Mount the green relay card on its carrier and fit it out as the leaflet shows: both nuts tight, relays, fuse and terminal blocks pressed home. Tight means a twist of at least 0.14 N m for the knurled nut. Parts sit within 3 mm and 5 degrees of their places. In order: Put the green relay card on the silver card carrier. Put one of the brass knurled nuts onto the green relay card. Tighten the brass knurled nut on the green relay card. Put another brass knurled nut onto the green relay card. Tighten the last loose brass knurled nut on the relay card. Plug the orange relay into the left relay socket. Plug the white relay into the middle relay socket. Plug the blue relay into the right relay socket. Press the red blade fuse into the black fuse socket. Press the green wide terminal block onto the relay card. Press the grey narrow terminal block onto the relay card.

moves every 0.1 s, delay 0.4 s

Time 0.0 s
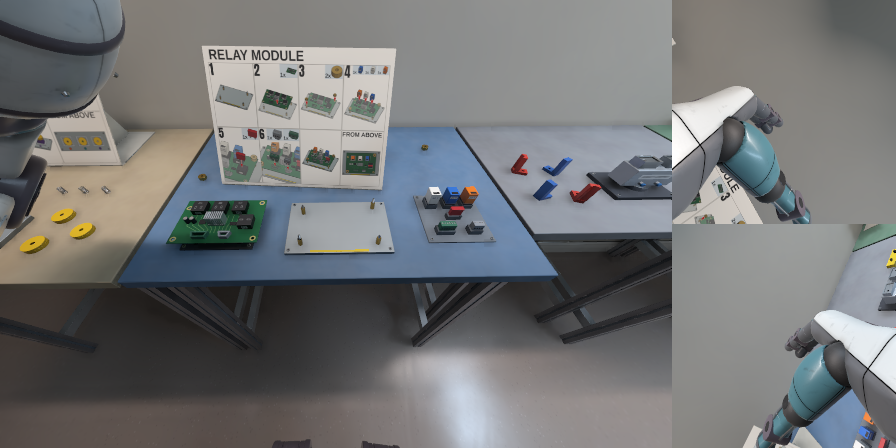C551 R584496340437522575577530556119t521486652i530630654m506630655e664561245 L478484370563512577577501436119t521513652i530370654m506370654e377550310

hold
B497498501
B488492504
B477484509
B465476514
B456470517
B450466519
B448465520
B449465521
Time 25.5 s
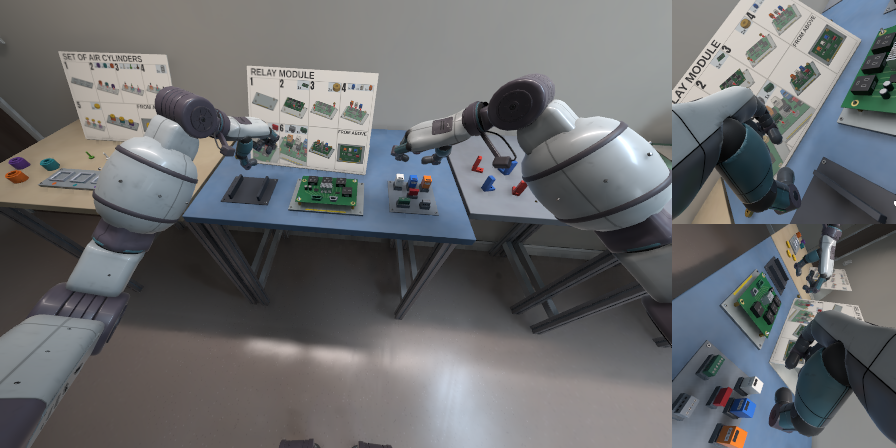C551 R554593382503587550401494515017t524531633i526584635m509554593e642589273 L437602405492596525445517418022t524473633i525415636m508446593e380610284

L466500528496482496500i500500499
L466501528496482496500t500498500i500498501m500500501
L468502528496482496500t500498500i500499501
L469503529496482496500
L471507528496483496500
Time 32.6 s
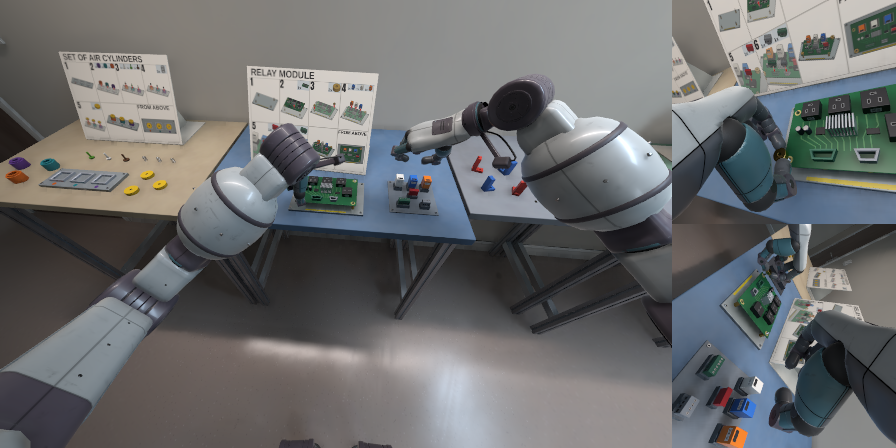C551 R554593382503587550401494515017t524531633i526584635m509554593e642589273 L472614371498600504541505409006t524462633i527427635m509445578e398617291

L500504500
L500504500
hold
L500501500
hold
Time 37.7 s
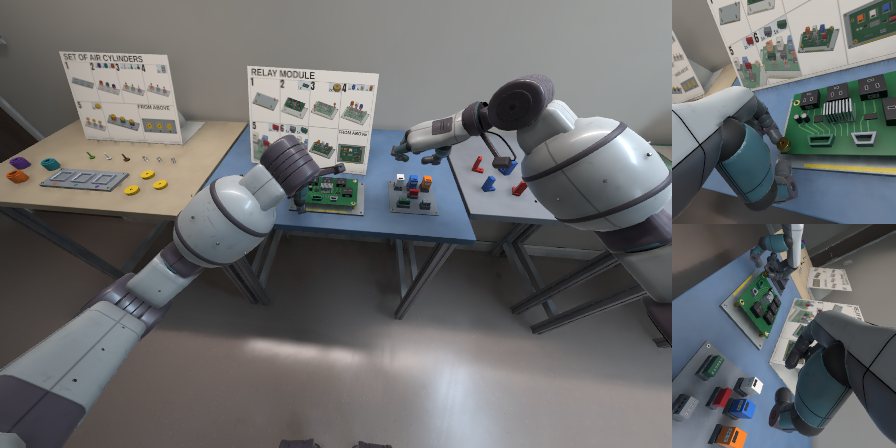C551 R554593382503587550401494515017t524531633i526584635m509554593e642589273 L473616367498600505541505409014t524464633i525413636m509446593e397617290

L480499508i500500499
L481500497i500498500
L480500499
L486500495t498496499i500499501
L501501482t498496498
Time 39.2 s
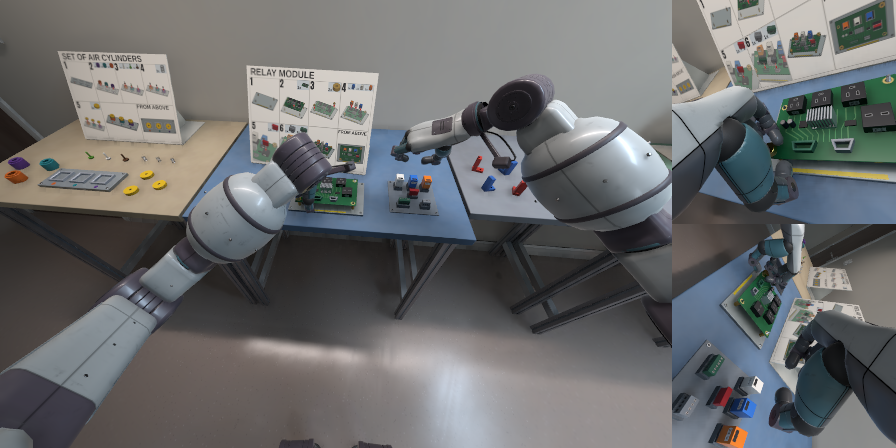C551 R554593382503587550401494515017t524531633i526584635m509554593e641589273 L475616372498600504541505409012t524465633i526420635m509446593e399616293

L486500495e485497492
L501501482t497496498
L515501479
L519500492t500499500
L519499504t501501501
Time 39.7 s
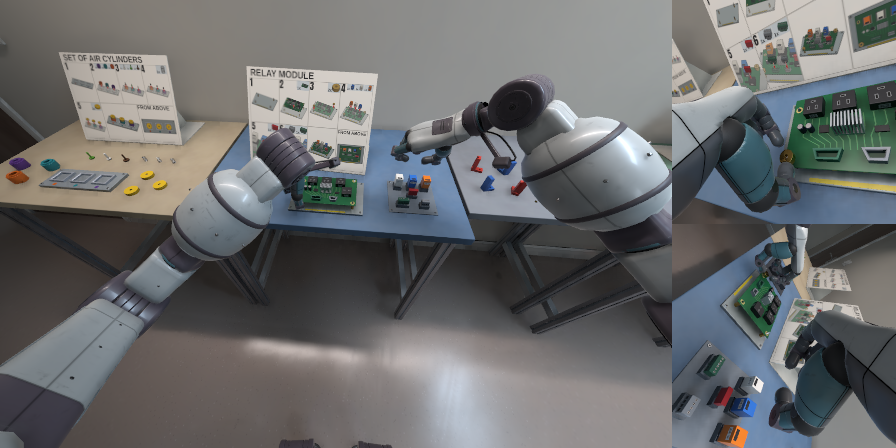C551 R554593382502587550401494515017t524531633i526584635m509554593e642589273 L467616371498600505541505409013t524466634i526419635m509446593e392615289

L522500502
L515501505i501507498
L499500518i501508497
L484499521i500506498e490492503
L480500508i500501500
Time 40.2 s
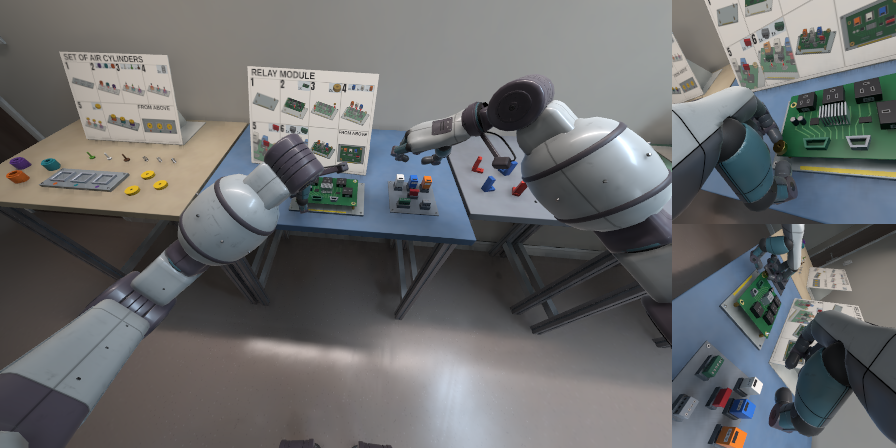C551 R554593382503587550401494515017t524531633i526584635m509554593e642589273 L475617368498600505541505409015t524465634i525413637m509446593e398617291

L481501497i500499501
L480500499t498498499
L486499495t498496498i500498500
L501500482
L516501479
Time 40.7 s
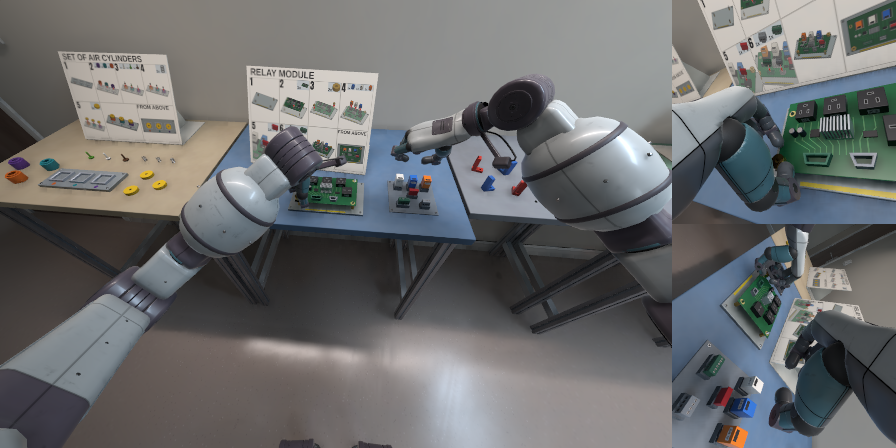C551 R554593382502587550401494515017t524531633i526584635m509554593e642588273 L471616372498600504540505409014t526468635i526420635m509446593e395615291

L520500492e512502506
L519499503t500501500
L522500501i501505499
L515501505i501507498
L499500519i501509498
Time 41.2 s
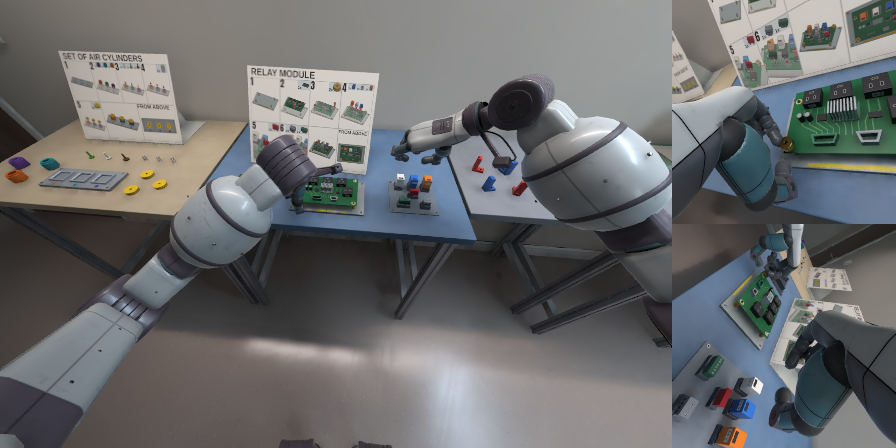C551 R554593382503587550401494515017t524531633i526584635m509554593e642589273 L472616366498600505541505409014t524464633i525414636m509446593e395617289

L484499522i500506498
L480500508i500501500
L481501496i500498500e481497491
L479500498t499498500
L487500500t498497500
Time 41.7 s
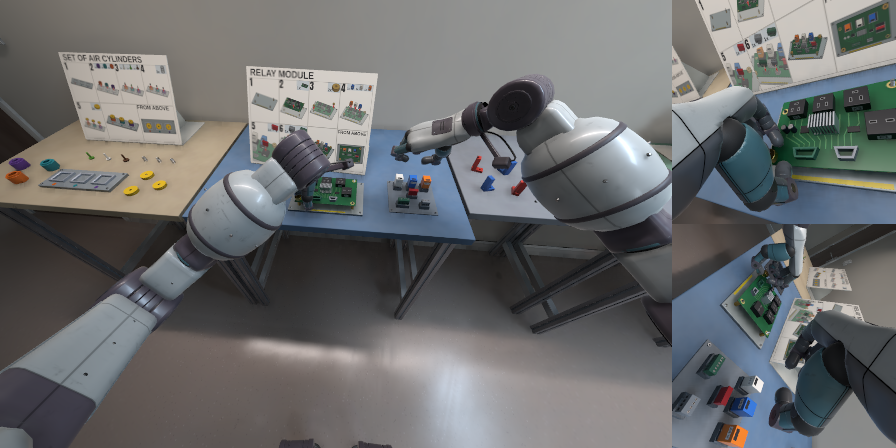C551 R554593382503587550401494515017t524531633i526584635m509554593e642589273 L473616373498600504541505409012t524466633i526421635m509446593e398616293

L506501496t498496499
L517501493500500500500
L514500495
L504499498
Lt501501500
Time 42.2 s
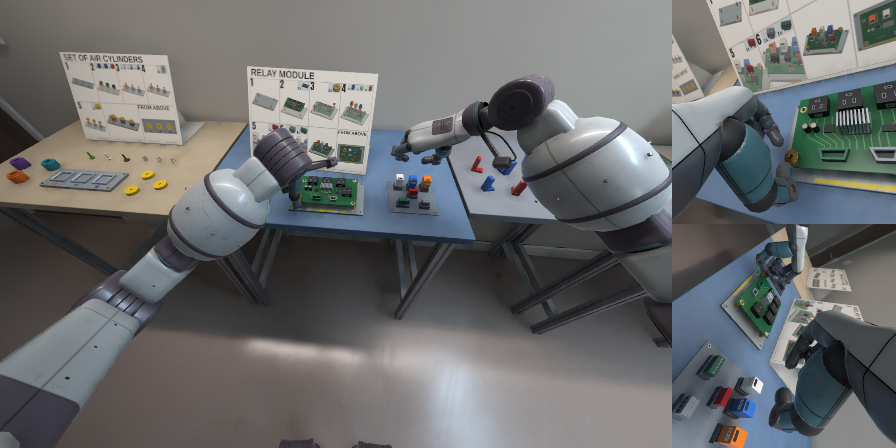C551 R554593382503587550401494515017t524531633i526584635m509554593e642589273 L470617370498600505540505409012t523465634i526419635m509446593e394615290

hold
hold
hold
L498500490
L496500483
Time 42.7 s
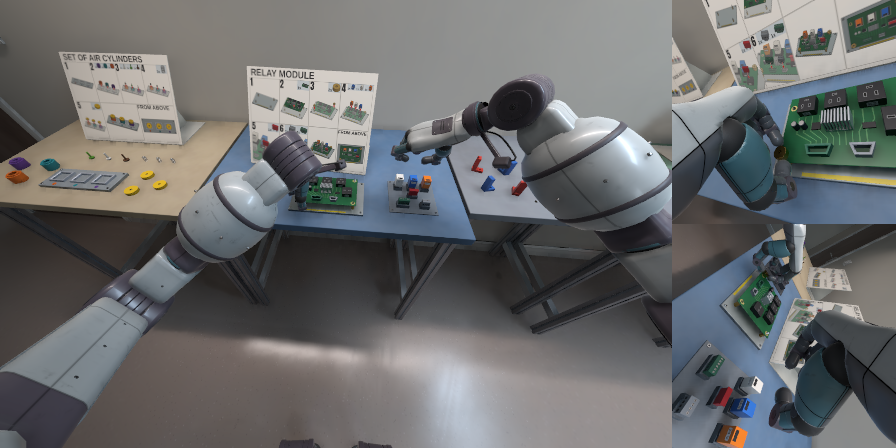C551 R554593382503587550401494515017t524531633i526584635m509554593e642589273 L472616370498600505541505409012t524464633i526419635m509446593e396616291

L501500491
L511500503
L520500504i501505499
L521500501i501507499
L508500511i501509498e505496508
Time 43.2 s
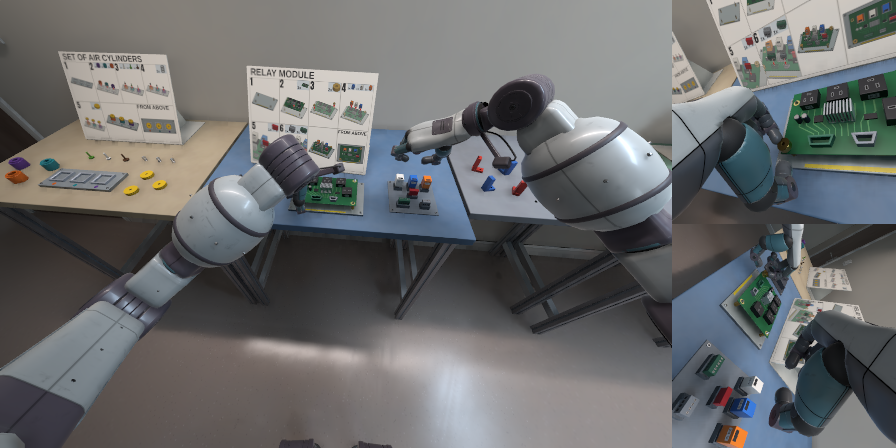C551 R554593382503587550401494515017t524531633i526584635m509554593e642589273 L471616366498600505541506409014t524465633i525415636m509446593e395617289

L490500522i501509498e494491505
L480499516i500502499e487493499
L481500501i500498500e485498492
L482500496e483499490
L481500499t498497499
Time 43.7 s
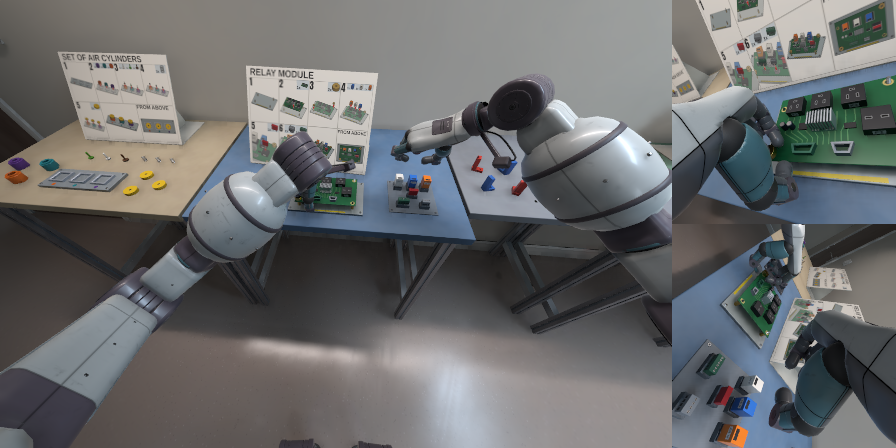C551 R554593382502587550401494515017t524531633i526584635m509554593e642589273 L474616373497600504541505409011t524465633i526422635m509446593e398616293

L493500490t497497498
L509501478t498497498i500499500
L519501484
L519499500t501500500
L521499504
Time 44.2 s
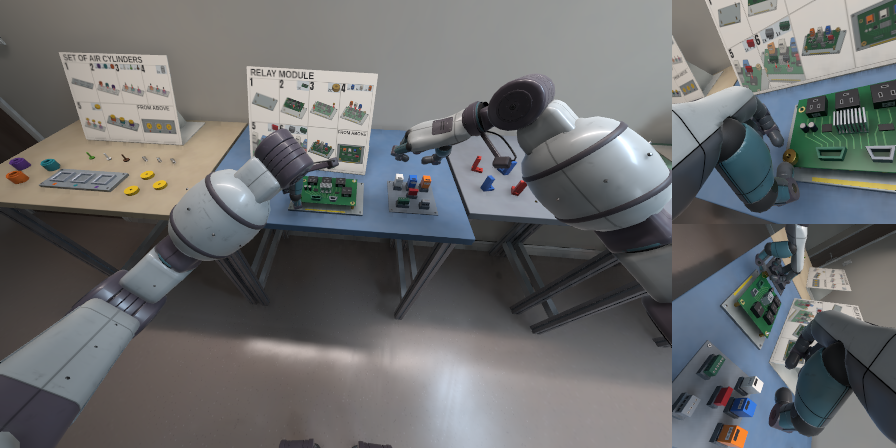C551 R554593382503587550401494515017t524531633i526584635m509554593e642589273 L468616369498600505541505409012t524465633i526419635m509446593e392615289

L521500501i501506499
L507501511i501508498e505496508
L490500523i501508498e494491505
L480499517i500503499
L481499501i500499500
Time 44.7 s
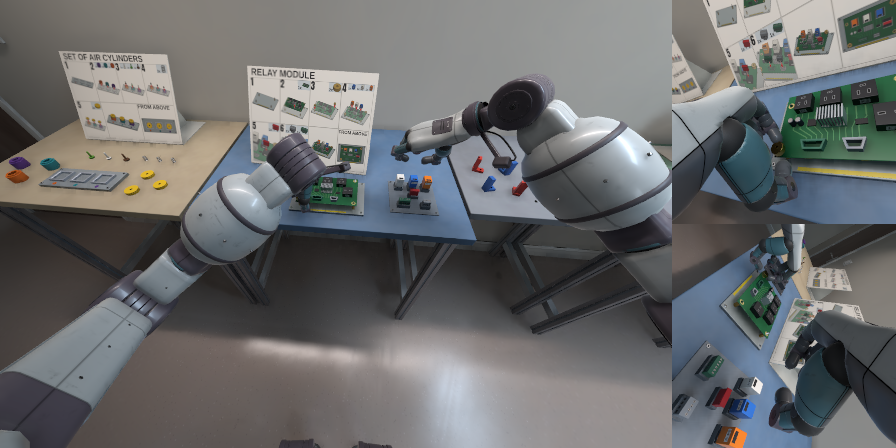C551 R554593382503587550401494515017t524531633i526584635m509554593e642588272 L477616367498600505541505409013t524465633i526416636m509446593e399617291

L481501496
L481501499t497498500
L492501489t497497499
L509501478
L519500484
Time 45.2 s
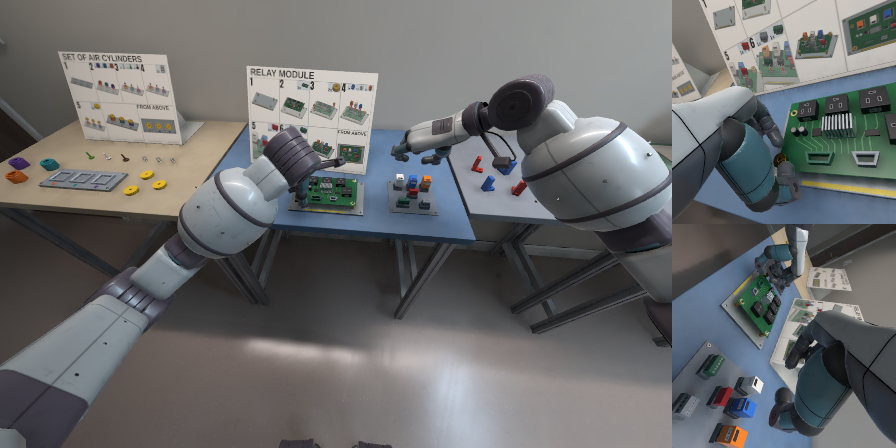C551 R554593382502587550401494515017t524531633i526584635m509554593e642589273 L470616372498600505540505409014t526467634i526420635m509446593e394615291

L519499500e513500510
L521500504t501500500e515498512
L521501501i501506498
L508500511i501508498
L490499523i501508498
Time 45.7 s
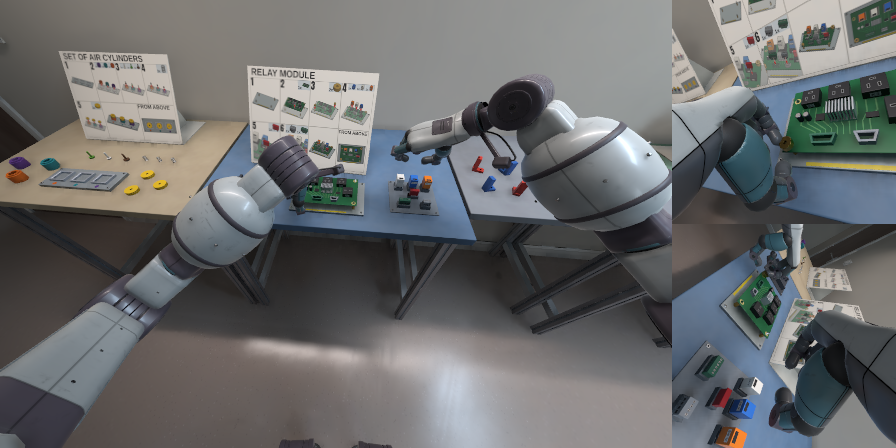C551 R554593382503587550401494515017t524531633i526584635m509554593e642589273 L472616367498600505541506409014t524464633i525414637m509446593e396617290

L480499517i500502499
L480501501i500499500
L481501495t499500500
L481500498t497497499
L493500489e490500494
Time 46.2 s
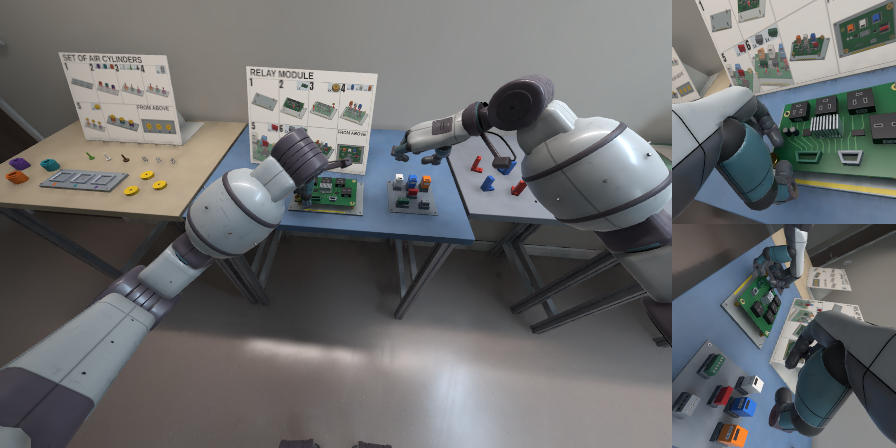C551 R554593382503587550401494515017t524531633i526584635m509554593e642589273 L473616373498600504541505409011t525465633i526421635m509446593e397615293

L509501478t498496498e500504497
L518501484t500499499
L518499500
L521500504t500501500
L522501502t500501501
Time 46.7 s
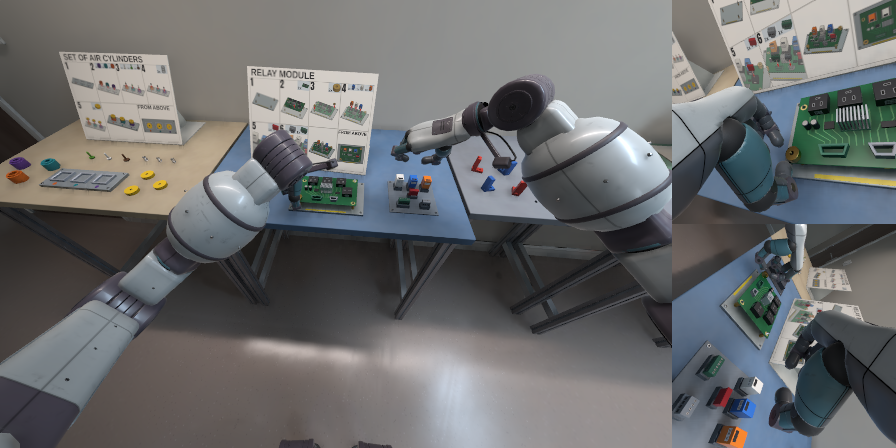C551 R554593382503587550401494515017t524531633i526584635m509554593e642588273 L469616367498600505540505409011t524464633i526419635m509446593e393616288

L508501511i501508498
L491499522i501508498
L480499516i500502500
L481500501i500499500e483496493
L481501496
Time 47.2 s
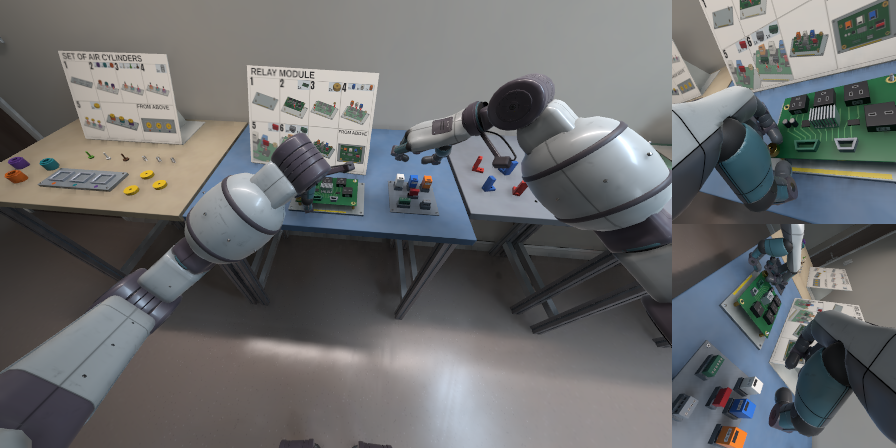C551 R554593382503587550401494515017t524531633i526584635m509554593e641588273 L477616369498600505541505409013t524465633i526418635m509446593e399617292

L481500498t498497499
L493500489t498496498
L509501478t499496497
L519501484t500498499
L519499499t501500500
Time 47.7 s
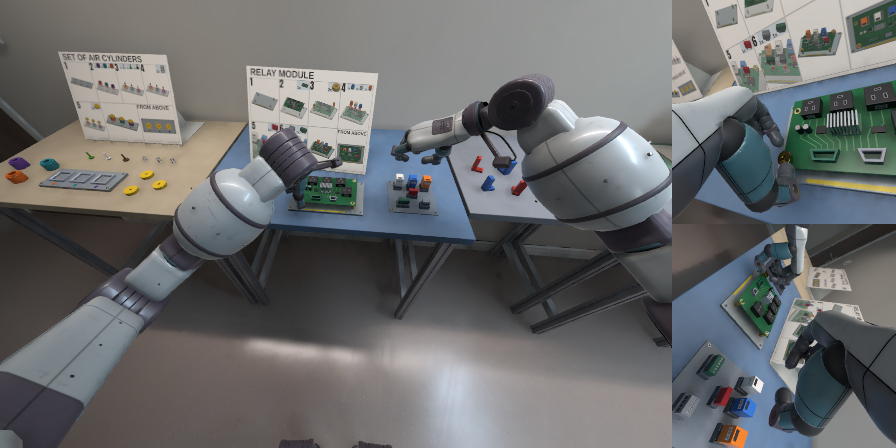C551 R554593382502587550401494515017t524531633i526584635m509554593e642589273 L467616372497600505541506409014t524467634i526419635m509446593e392615290

L521500504t500501501
L521501501i501506498e515499510
L508500511i501508498
L490499522i501508498
L480500516i500502500
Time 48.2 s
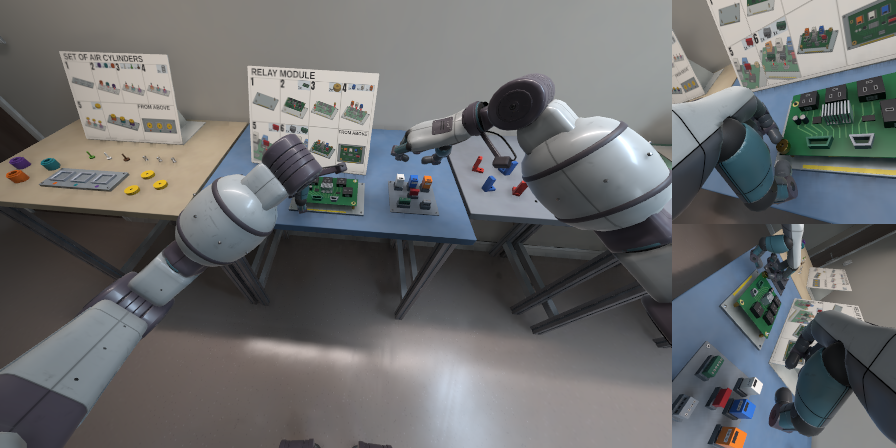C551 R554593382503587550401494515017t524531633i526584635m509554593e642588273 L474616368498600505541505409014t524464633i525413637m509446593e398617291

L481500501i500499500
L481500496
L481500500t498497499
L495500498t498496498
L513501494e507501505
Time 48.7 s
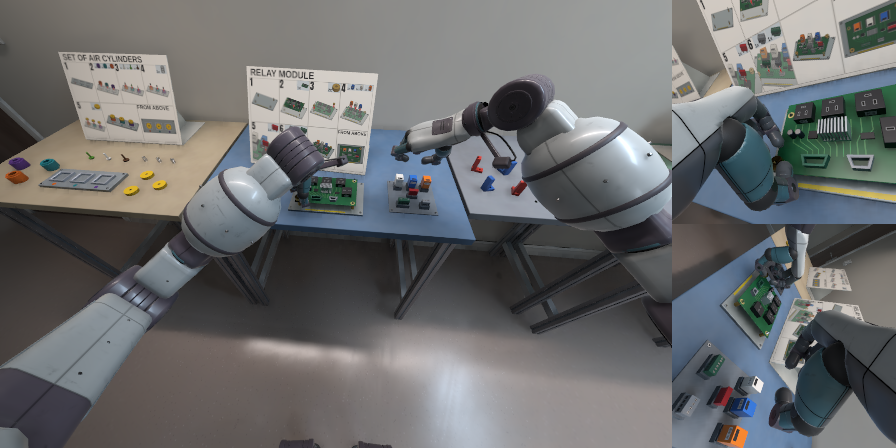C551 R554593382502587550401494515017t524531633i526584635m509554593e642589273 L471616372498600505541505409014t526467634i526420635m509446593e396615292

L517501493500496500500t500497498e510498509
L510499496500493500500e503489513
L506498499500491500500t501500500e486465523
L501500500500490500500e471439532
L498501500499488500500t500501501e470426535
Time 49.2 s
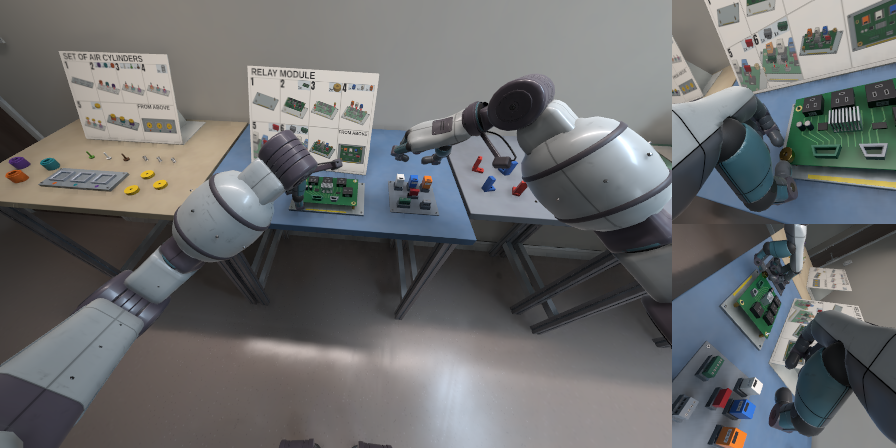C551 R554593382503587550401494515017t524531633i526584635m509554593e642588273 L472616370498600505542506410011t524464633i526419635m509446593e395615291

L497501499498486500500e480428532
L498499499499487500500e490441526
hold
L499500500499498499500
hold
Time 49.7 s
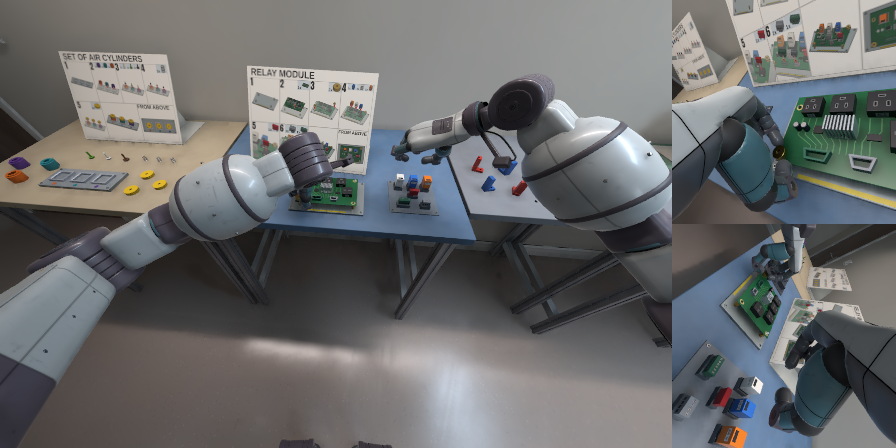C551 R554593382503587550401494515017t524531633i526584635m509554593e642589273 L472617369496600505561506421011t524464633i526419635m509446593e385588305

hold
Lt500499500
Lt500496500i500504500
hold
Li500505500
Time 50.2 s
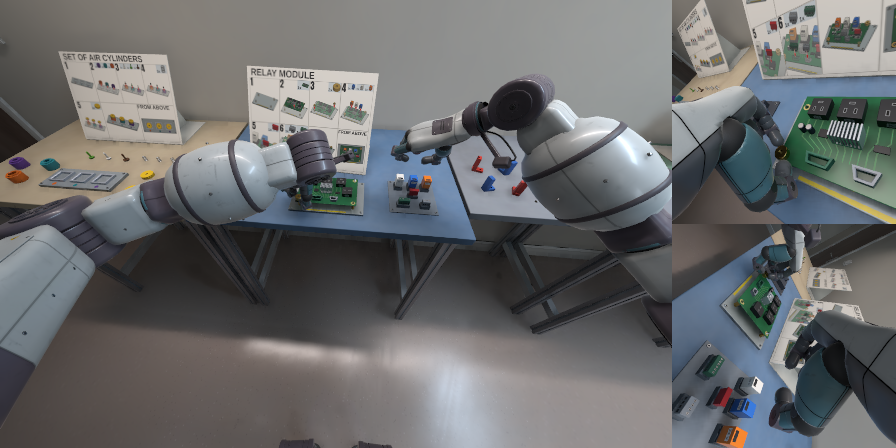C551 R554593382503587550401494515017t524531633i526584635m509554593e642589273 L472616369497600504564505423011t524464633i526419635m509446593e384580309

Lt500498500i500499500
Lt500498500i500499500
Lt500498500
Lt501498498i501505498m500500499
Lt501493496i502511496m500500496
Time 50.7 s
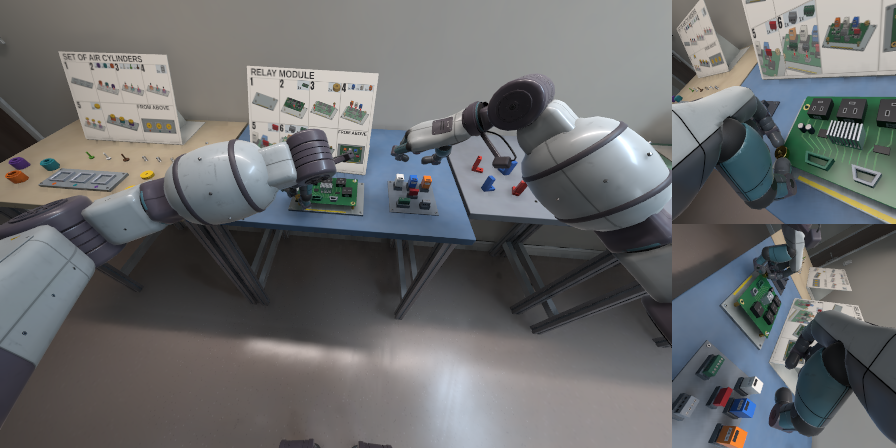C551 R554593382503587550401494515017t524531633i526584635m509554593e642589273 L472616369497600504564505423006t524460633i526421635m509446593e384580309

Lt502488494i503516493
Lt501488494m500500496
L501499500500506500500t501487494i502514493m500500496e494495498
L502499500500513500500m500500496
L501499501500517500500m500500496
L501499501500518500500m500500496e482490491
L502499501500518499500
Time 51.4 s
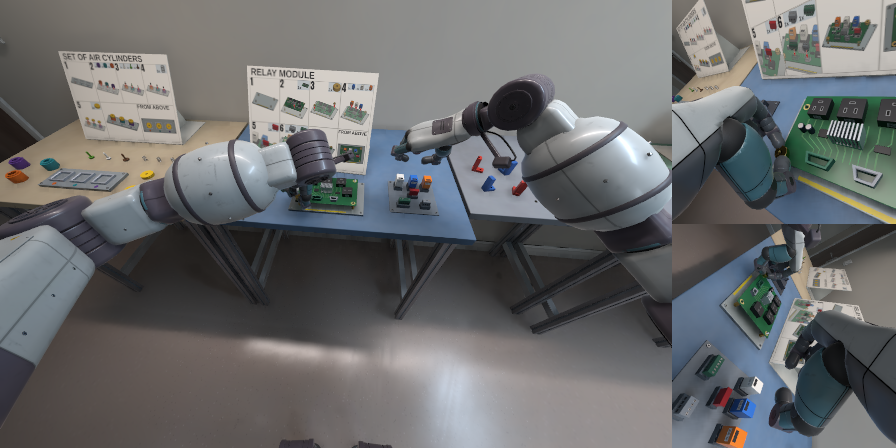C551 R554593382503587550401494515017t524531633i526584635m509554593e642588273 L472617369497600504562505422002t524458632i527424634m509446588e383580308

L502499501500518499500m500500496
L502499501500519499500
L502499501500519500500
L502499500500519499500m500499498e482491488
L501499500500518499500t502488495i503514494
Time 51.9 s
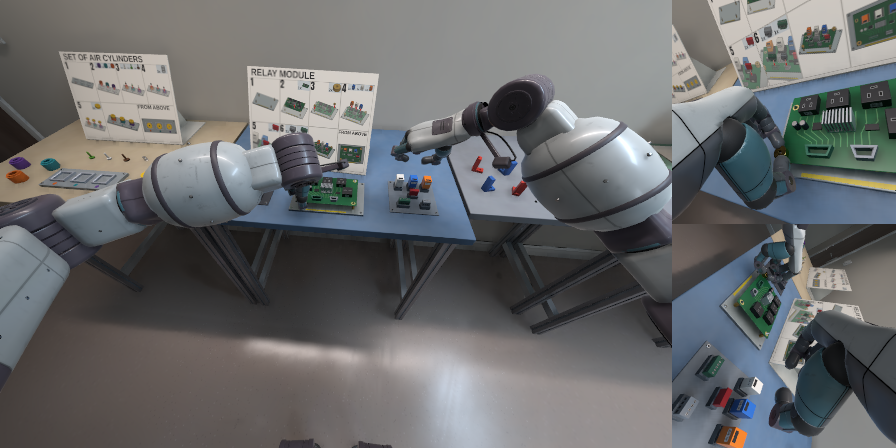C551 R554593382503587550401494515017t524531633i526584635m509554593e642589273 L472617370498600505539505408002t524458632i526424635m509446582e375576304

L500499500500518499500t502493497i502510496m500498498
L500499501500518499500i502509496
L500499500500512499500t501493497
L499499500500505499500
Lt501491496i502510495
